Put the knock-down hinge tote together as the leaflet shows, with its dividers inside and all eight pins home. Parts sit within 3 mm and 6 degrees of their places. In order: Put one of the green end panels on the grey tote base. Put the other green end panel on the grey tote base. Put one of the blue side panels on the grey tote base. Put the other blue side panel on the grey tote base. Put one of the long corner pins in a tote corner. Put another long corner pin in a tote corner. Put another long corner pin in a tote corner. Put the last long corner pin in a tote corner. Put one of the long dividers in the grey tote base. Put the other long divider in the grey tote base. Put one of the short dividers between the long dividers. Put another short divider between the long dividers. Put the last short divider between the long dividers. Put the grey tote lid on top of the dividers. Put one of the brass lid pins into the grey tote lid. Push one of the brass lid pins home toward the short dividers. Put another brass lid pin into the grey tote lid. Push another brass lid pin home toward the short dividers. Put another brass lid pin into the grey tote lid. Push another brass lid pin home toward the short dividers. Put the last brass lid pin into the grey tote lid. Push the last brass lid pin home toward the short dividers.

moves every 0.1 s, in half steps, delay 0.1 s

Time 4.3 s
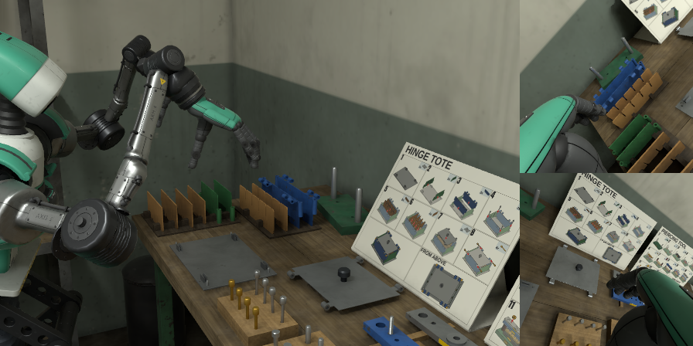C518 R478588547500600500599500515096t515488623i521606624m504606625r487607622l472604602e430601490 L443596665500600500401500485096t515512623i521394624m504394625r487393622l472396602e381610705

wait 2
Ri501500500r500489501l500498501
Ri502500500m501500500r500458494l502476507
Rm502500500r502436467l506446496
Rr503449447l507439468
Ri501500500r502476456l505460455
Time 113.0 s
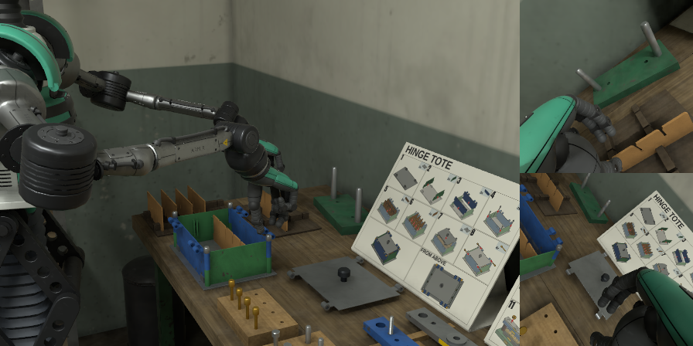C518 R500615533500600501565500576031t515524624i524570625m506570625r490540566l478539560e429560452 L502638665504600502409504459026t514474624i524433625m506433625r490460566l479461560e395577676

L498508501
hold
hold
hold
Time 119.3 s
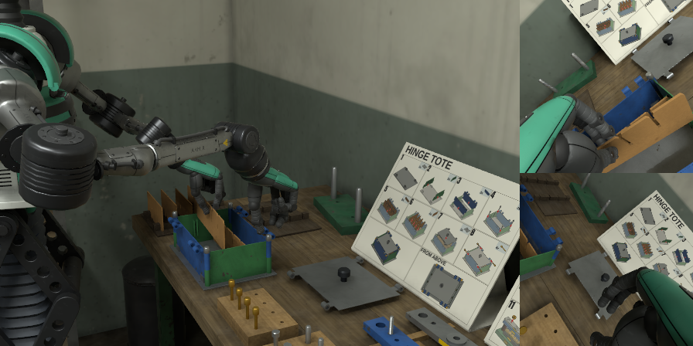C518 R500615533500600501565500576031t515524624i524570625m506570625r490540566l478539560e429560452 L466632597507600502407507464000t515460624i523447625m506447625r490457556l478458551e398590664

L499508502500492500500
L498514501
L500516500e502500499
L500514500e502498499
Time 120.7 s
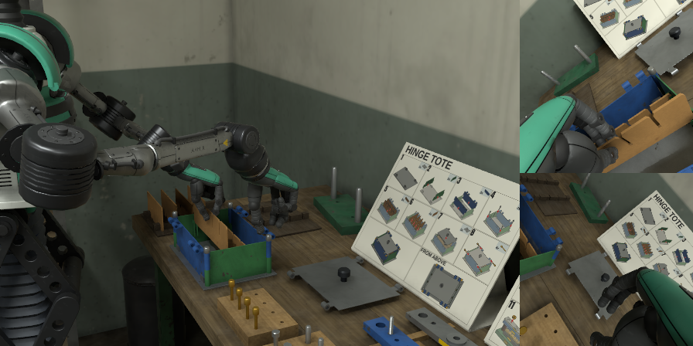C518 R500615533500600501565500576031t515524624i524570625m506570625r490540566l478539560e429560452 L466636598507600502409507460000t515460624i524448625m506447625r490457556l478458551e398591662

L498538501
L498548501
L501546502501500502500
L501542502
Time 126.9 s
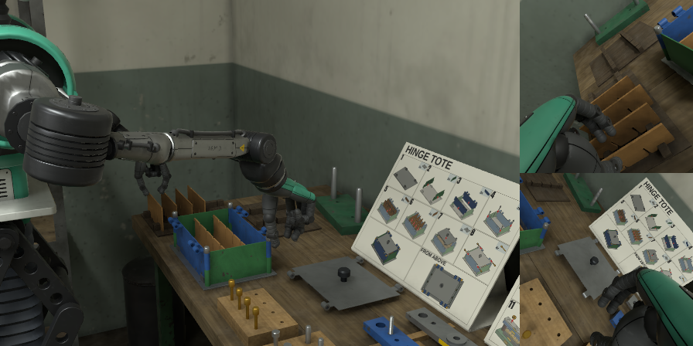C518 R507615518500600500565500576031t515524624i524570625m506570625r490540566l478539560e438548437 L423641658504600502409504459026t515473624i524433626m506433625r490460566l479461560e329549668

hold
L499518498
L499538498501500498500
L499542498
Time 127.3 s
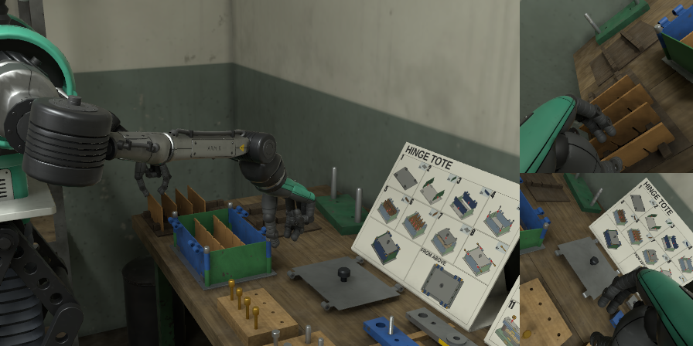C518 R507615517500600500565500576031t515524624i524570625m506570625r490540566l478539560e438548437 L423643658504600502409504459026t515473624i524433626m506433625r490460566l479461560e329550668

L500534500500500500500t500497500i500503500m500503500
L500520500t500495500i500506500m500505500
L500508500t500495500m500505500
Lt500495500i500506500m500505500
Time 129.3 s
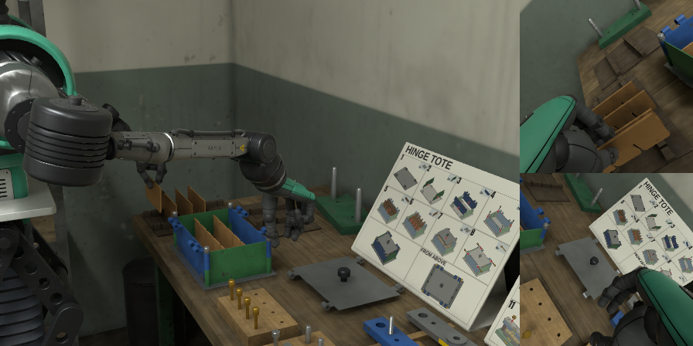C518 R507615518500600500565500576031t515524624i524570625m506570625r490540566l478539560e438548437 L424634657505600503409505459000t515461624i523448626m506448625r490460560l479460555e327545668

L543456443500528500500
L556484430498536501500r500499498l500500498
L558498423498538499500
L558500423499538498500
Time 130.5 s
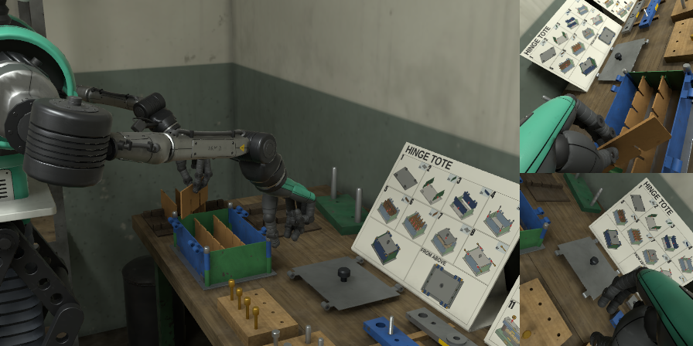C518 R507615518500600500565500576031t515524624i524570625m506570625r490540566l478539560e438548437 L458624612506600498406507533000t515461624i524449626m507447625r490458556l478458551e360571667

L558498421499538498500
L558498421499536498500
L557502425499536498500
L552508431499532498500
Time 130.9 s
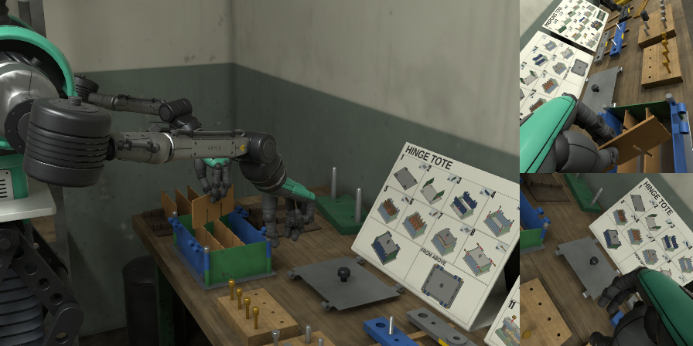C518 R507615518500600500565500576031t515524624i524570625m506570625r490540566l478539560e438548437 L470624595506600496419507558000t515461624i524449626m507447625r490458556l478458551e379576659

L535516454499522498500
L518522475499512498500
L506516492
R498498501 L499506498
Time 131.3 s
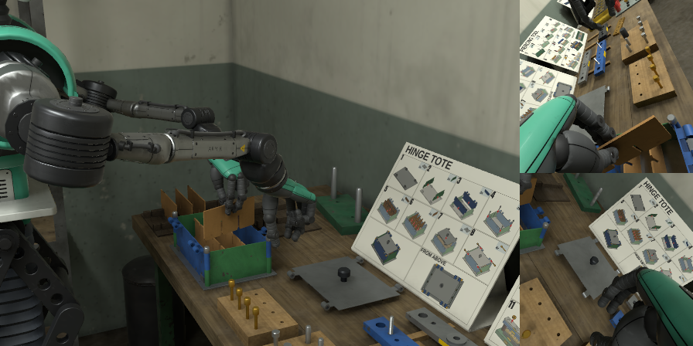C518 R507615517500600500565500576031t515524624i524570625m506570625r490540566l478539560e438548437 L479627584505600495430507571000t515461624i524449626m507447625r490458556l478458551e390579652

hold
hold
L501506502498494499500e495498503
L498512501498490499500e493500504
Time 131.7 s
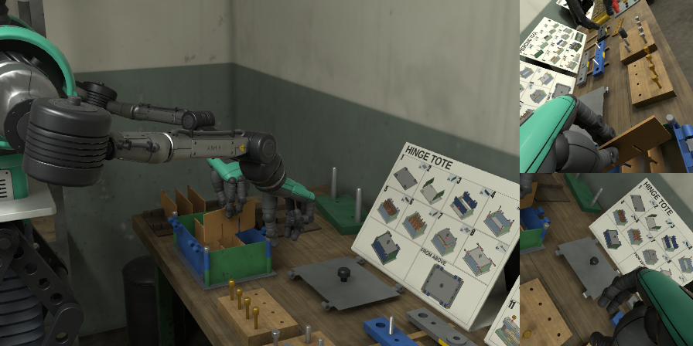C518 R507615518500600500565500576031t515524624i524570625m506570625r490540566l478539560e438548436 L479628584506600495431508572000t515461624i524449626m507447625r490458556l478458551e390579651

L498514501498496499500
L498514501498508501500t503483493i498509496r500499499
L498510501500522500500
L500504500500530500500
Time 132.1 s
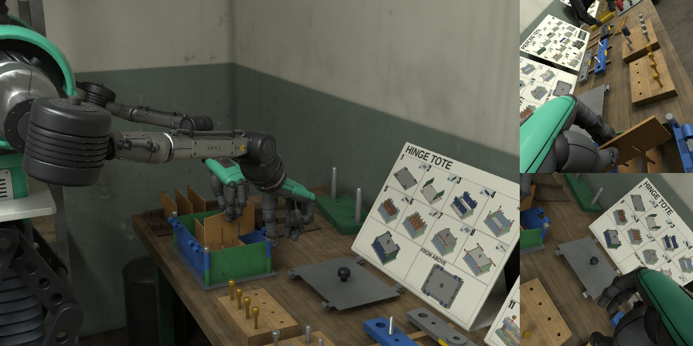C518 R507615517500600500565500576031t515524624i524570625m506570625r490540566l478539560e438548437 L478631584507600493430510570000t515461624i524449626m507447625r490458556l478458551e389580651

L500500500500532500500
L500498500500530500500
L500498500500524500500
L500500500500518500500
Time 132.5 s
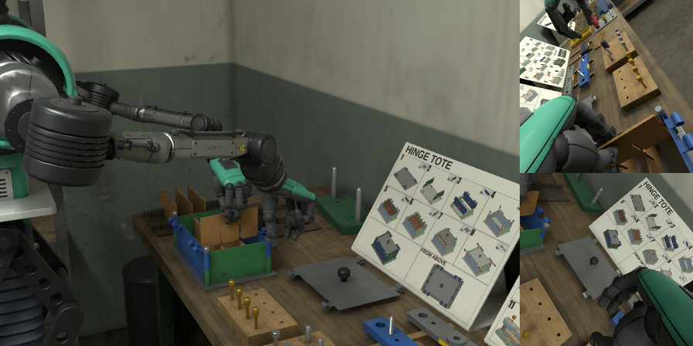C518 R507615517500600500565500576031t515524624i524570625m506570625r490540566l478539560e438548437 L478631584505600492447509584000t516461624i525448626m507447625r490457556l478458551e392579650

L498506501
L498514501
L498516501
L498514501
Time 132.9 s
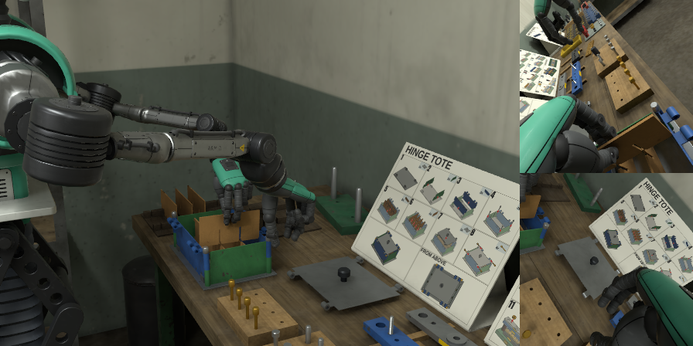C518 R507615517500600500565500576031t515524624i524570625m506570625r490540566l478539560e438548437 L478633584504600492454510588000t516461624i525449626m507447625r490457556l478458551e393580648

L500508500
hold
hold
hold
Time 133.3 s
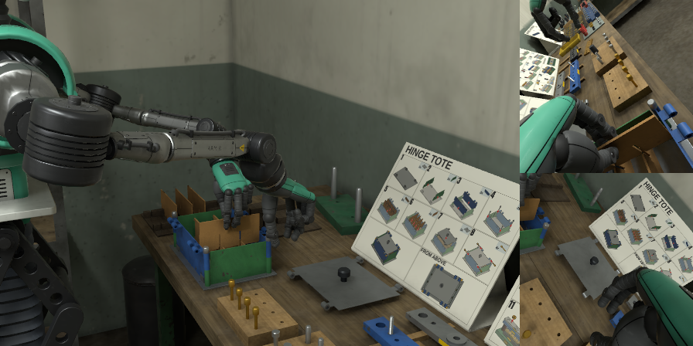C518 R507615517500600500565500576031t515524624i524570625m506570625r490540566l478539560e438548437 L478635584504600492454509588000t516461624i525449626m507447625r490457556l478458551e393581648

L500510500502500499500
L500522500504500501500
L499532498504500501500
L500534500t504483493
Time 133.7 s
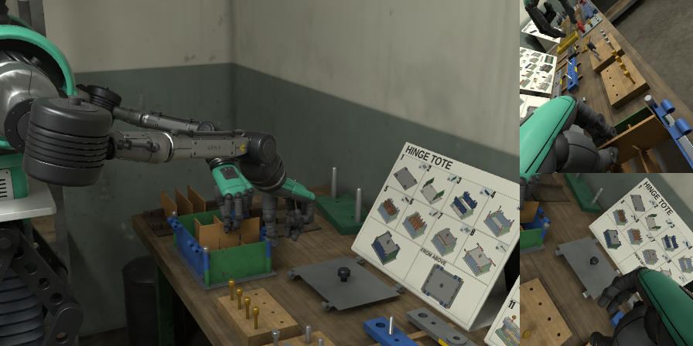C518 R507615517500600500565500576031t515524624i524570625m506570625r490540566l478539560e438548437 L478638584504600494454508588000t516461624i525449626m507447625r490457556l478458551e394581647

L500538500
L500536500
L498532501
L498528501t502487495i497507497m499506497
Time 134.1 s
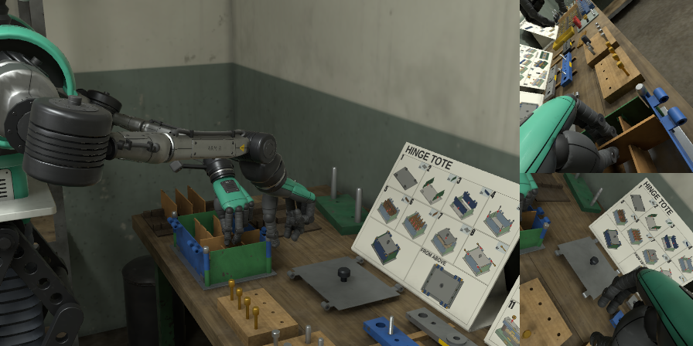C518 R507615517500600500565500576031t515524624i524570625m506570625r490540566l478539560e438548437 L478646584504600494454507588000t516461624i525449626m507447625r490457556l478458551e394584645

L500518500t501496499i499502499m500502499
L500508500t500501500i500499500m500499500
Lt500501500
Lt500502500i500498500m500498500
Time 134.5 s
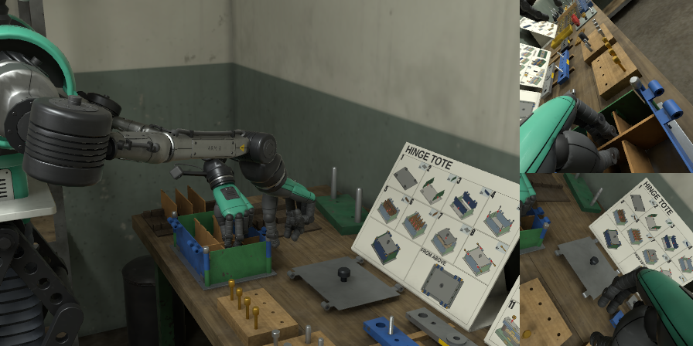C518 R507615517500600500565500576031t515524624i524570625m506570625r490540566l478539560e438548437 L478649584504600494454507588001t516462624i525447626m507446625r490457556l478458551e393586643

Lt500502500i500498500m500497500
Lt500505500i500493500m500494500r500501501l500501501
Lt500510500i500487500m500489500r500503503l500502504
Lt500508500i499489500r500502506l500501503
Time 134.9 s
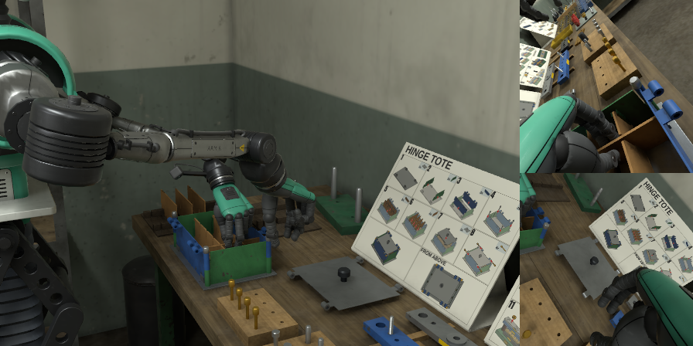C518 R507615517500600500565500576031t515524624i524570625m506570625r490540566l478539560e438548437 L478649584504600494454507588009t516466624i525443626m507442625r490458556l478459552e393586643

Ll501501506
Lr500500503l501501504
L500494500r500500502l501501504
L500470500r500500502l500500502e504484514
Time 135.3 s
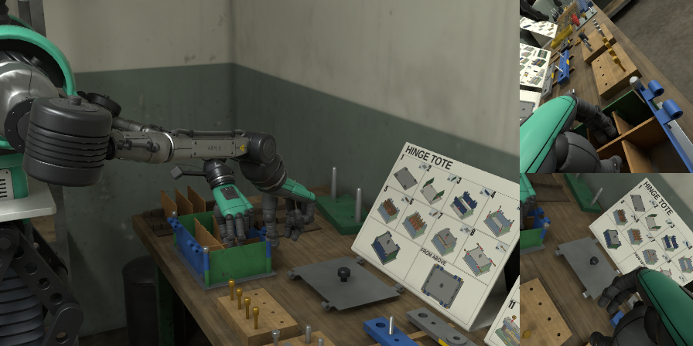C518 R507615517500600500565500576031t515524624i524570625m506570625r490540566l478539560e438548437 L478649584504600494454507588024t516473624i524434626m507434625r490460562l479461558e393586643

L499444502t499501500i500499500m500499500r500500502
L495422512500494500500r500500502l500500501
L488414524500488500500r500500502
L472438544500476500500r500500502
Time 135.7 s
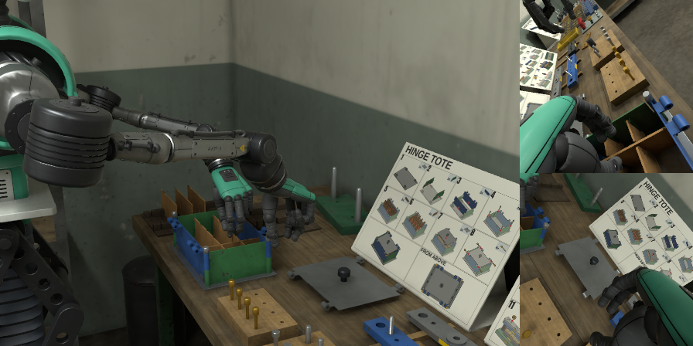C518 R507615517500600500565500576031t515524624i524570625m506570625r490540566l478539560e438548436 L478636586505600494451507587026t515473624i524433626m507433625r490460565l478461559e393581648

L461470564501466502500
L457492571499462502500
L457500573498462501500
L457502571501462502500e426476540
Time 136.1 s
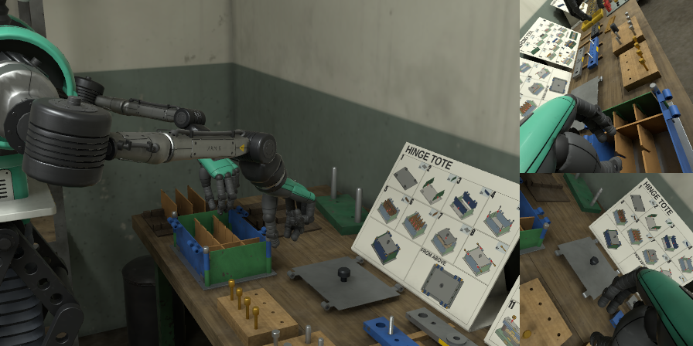C518 R507615517500600500565500576031t515524624i524570625m506570625r490540566l478539560e438548436 L470630599505600495431507572026t515474624i524433626m507433625r490460566l478461560e381577658

L459500571501462502500
L459500571501464502500
L457502571501464502500
L457500571500462500500
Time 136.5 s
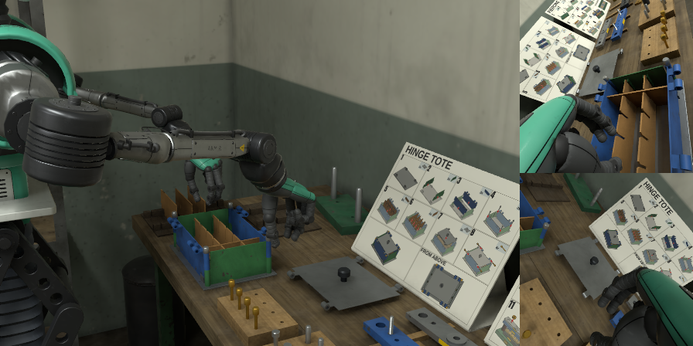C518 R507615517500600500565500576031t515524624i524570625m506570625r490540566l478539560e438548437 L460630614506600497414506551026t515474624i524433626m507433625r490460566l478461560e365572666

L457502571500462500500
L457502571501462502500
L457502571501462502500
L459500571500462500500
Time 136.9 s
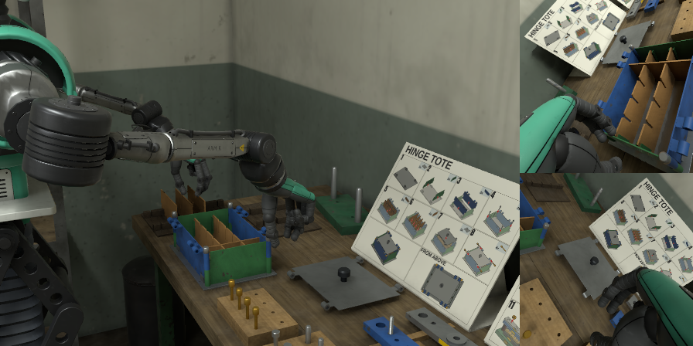C518 R507615517500600500565500576031t515524624i524570625m506570625r490540566l478539560e438548437 L451631630506600499403506524026t515474624i524433626m507433625r490460566l478461560e350566669

L457500571500462500500
L457500573501462502500
L457502573501462502500
L459506571501462502500
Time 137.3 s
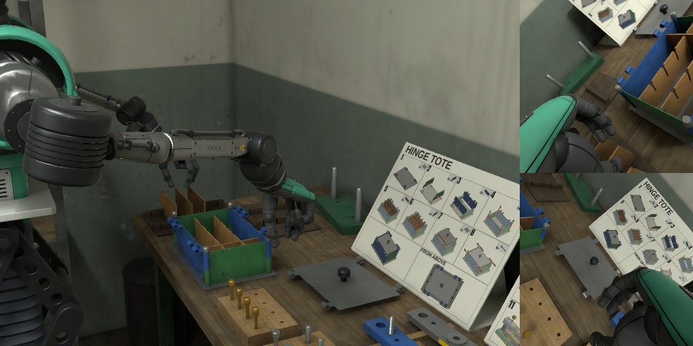C518 R507615517500600500565500576031t515524624i524570625m506570625r490540566l478539560e438548437 L442631645506600500400506496026t515474624i524433626m507433625r490460566l478461560e339558669

L459512566501462502500
L465526557500464500500
L472538544500466500500
L483542529501474502500
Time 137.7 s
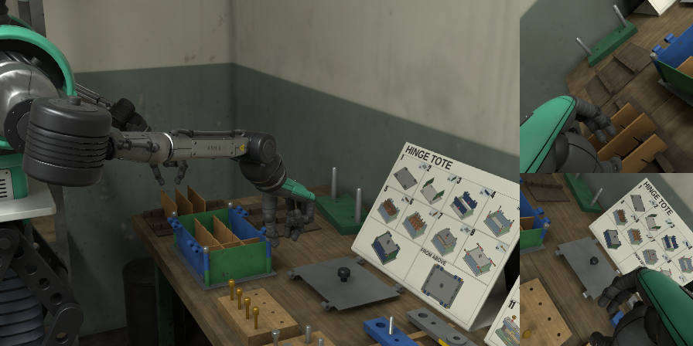C518 R507615517500600500565500576031t515524624i524570625m506570625r490540566l478539560e438548437 L434635659505600502405506469026t515474624i524433626m507433625r490460566l478461560e332552669

L492538517501482502500
L498522507
hold
hold
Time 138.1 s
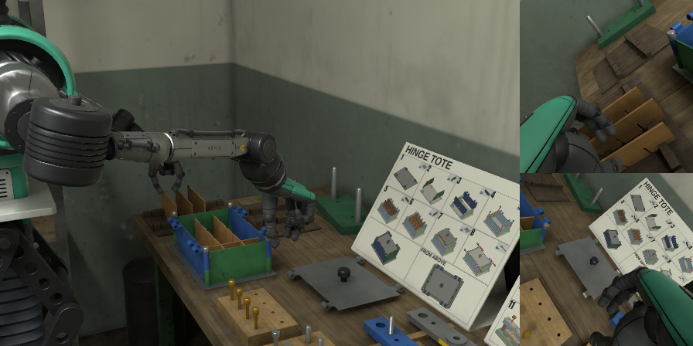C518 R507615518500600500565500576031t515524624i524570625m506570625r490540566l478539560e438548437 L432641662504600502409505459026t515474624i524433626m507433625r490460566l478461560e333555669

L499520498
L501538498
L502540499
L502532501t500497500i500504500m500503500
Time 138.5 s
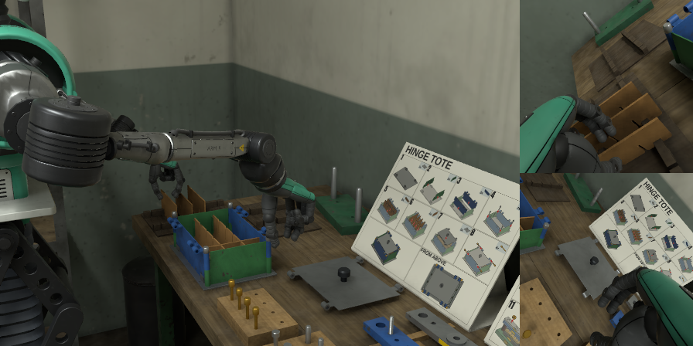C518 R507615517500600500565500576031t515524624i524570625m506570625r490540566l478539560e438548437 L432646662504600502409505459026t515474624i524433626m507433625r490460566l478461560e334558668

L500522500t500495500i500507500m500505500
Lm500505500
Lt500496500i499506499m500505500
L500500500t500496500m500505500
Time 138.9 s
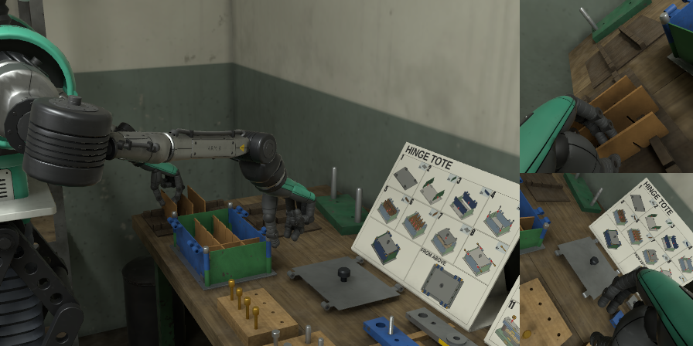C518 R507615517500600500565500576031t515524624i524570625m506570625r490540566l478539560e438548437 L432650662504600502409505459016t515469624i524439626m507438625r490460566l478461560e335561668

L500500500t500496500i500506500m500505500
Lt500496500m500505500
Lt500496500i500505500m500505500
Lt500496500i500506500m500506500
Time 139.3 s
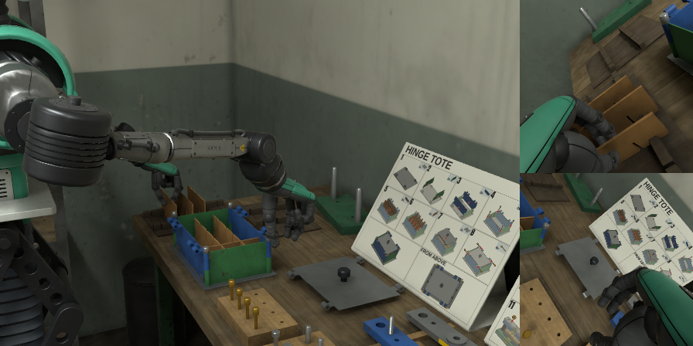C518 R507615517500600500565500576031t515524624i524570625m506570625r490540566l478539560e438548437 L432650662504600502409505459005t515465624i524445626m507444625r490460566l478461560e335561668

Lt500496500
Li500502499m500501499
Lt501494498i498504498m499503498r500500499
Lt501487495i498507497m499506496r500500497l501500497
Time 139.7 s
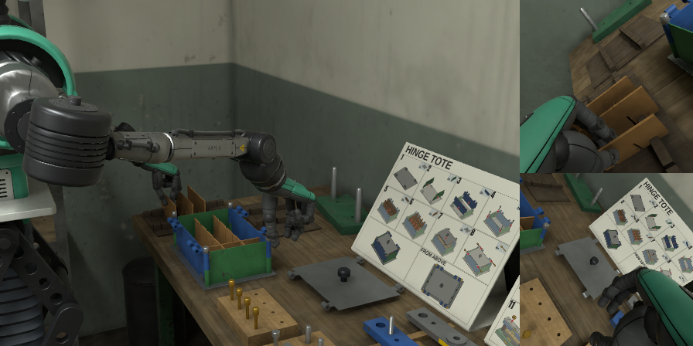C518 R507615517500600500565500576031t515524624i524570625m506570625r490540566l478539560e438548437 L433650662504600502409505459000t515463625i524448626m507447626r490460566l478461560e335561668

Lt502482493i498508496m499508496
Li498507496r500500497
L498484499i498507496r500500497l501499497
L499458498m499506497
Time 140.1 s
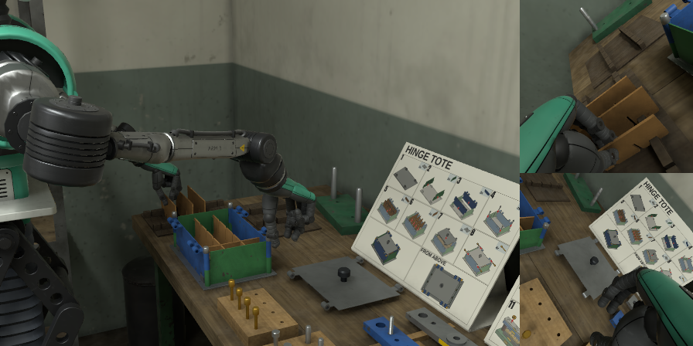C518 R507615517500600500565500576031t515524624i524570625m506570625r490540566l478539560e438548437 L433650662504600502409505459000t515462624i524449626m506449625r490460563l479461557e335561668

L499424498i498507496r500500497
L498402499t502483493r500500497l500500498
L504400491500504500500
L515412478500512500500i498505497r500499497l500500498
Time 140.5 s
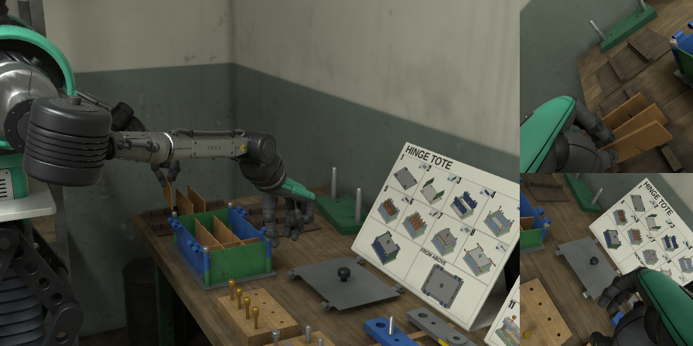C518 R507615517500600500565500576031t515524624i524570625m506570625r490540566l478539560e438548437 L432634661505600503409505459000t514462624i523451625m506448625r490460559l479460554e332553669

L526438458500524500500
L536472441500532500500
L544494433499536498500r500499499l500499499
L545502428498538499500e538540504
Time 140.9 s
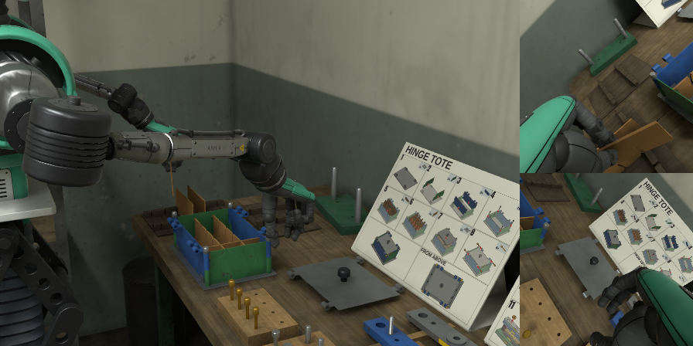C518 R507615517500600500565500576031t515524624i524570625m506570625r490540566l478539560e438548437 L438623651505600502403505477000t514462624i523451625m506448625r490459557l479460552e333551669

L545502426498538499500e546538502
L545500426499538498500r499499499l500499499
L545500426499538498500
L545500426499538498500
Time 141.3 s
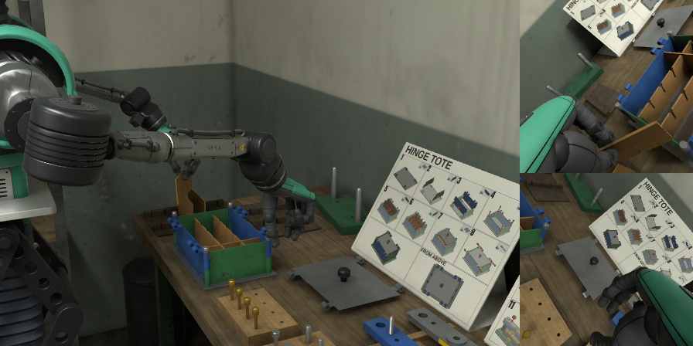C518 R507615517500600500565500576031t515524624i524570625m506570625r490540566l478539560e438548437 L448624636506600500400506505000t514462624i523451625m506448625r490458556l478458551e342560670

L545498426499538498500
L543498429499538498500
L543500429499538498500
L545500428499538498500
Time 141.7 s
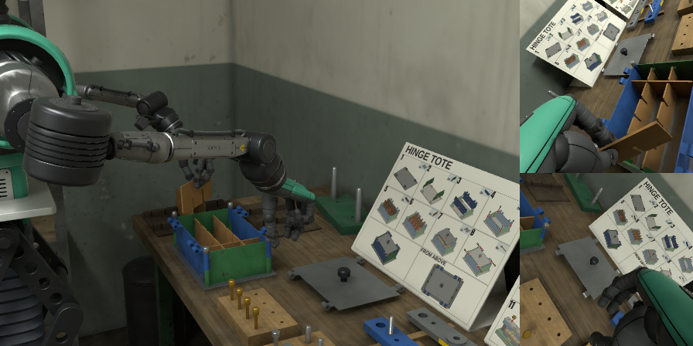C518 R507615517500600500565500576031t515524624i524570625m506570625r490540566l478539560e438548437 L458624620507600498406507533000t514462624i523451625m506448625r490458556l478458551e355568668

L545500426499538498500
L543500429499538498500e574516476
L542502431499536498500
L541506436499534498500
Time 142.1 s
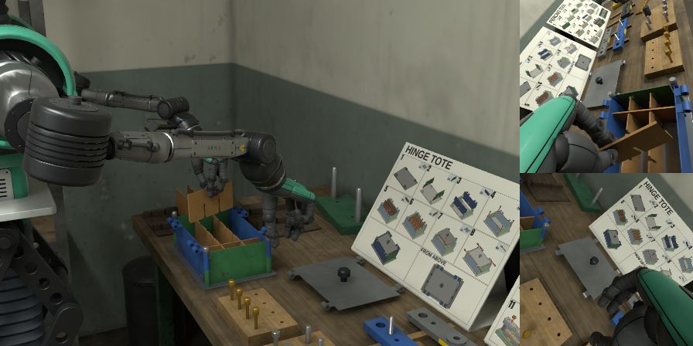C518 R507615517500600500565500576031t515524624i524570625m506570625r490540566l478539560e438548437 L468624605507600496419508558000t514462624i523451625m506448625r490458556l478458551e370574663

L531514446499526498500
L521520468500516500500
L509520485500508500500
L503510495
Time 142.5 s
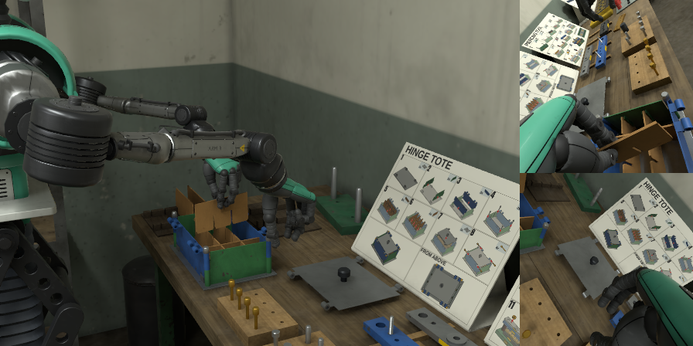C518 R507615517500600500565500576031t515524624i524570625m506570625r490540566l478539560e438548437 L474628595506600495430508571000t514462624i523451625m506448625r490458556l478458551e382577657

hold
hold
hold
L500498500502492501500
L501496498507484502500
